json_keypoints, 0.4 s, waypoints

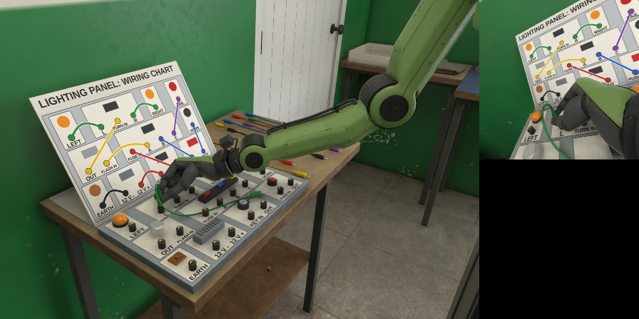R 644 -123 880, 62 56 -55, 68 -73 2, 0, tips 17 37 124, 16 57 126, 7 45 63, -10 43 56. Camera 446 550 1332, 4 -88 -47, -100 -5 1
{"arm": {"points": [570.0, -190.8, 946.2, 637.4, -116.2, 880.0, 651.1, -130.8, 880.5], "thumb": [17.0, 36.7, 124.4], "index": [16.2, 57.1, 126.1], "middle": [6.6, 44.9, 63.0], "ring": [-9.8, 43.0, 56.0]}}

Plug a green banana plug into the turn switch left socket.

{"arm": {"points": [569.8, -190.1, 939.0, 636.2, -115.3, 871.9, 650.0, -130.0, 872.2], "thumb": [18.9, 66.0, 111.2], "index": [21.6, 27.7, 111.3], "middle": [6.5, 45.0, 63.0], "ring": [-9.8, 43.1, 56.0]}}
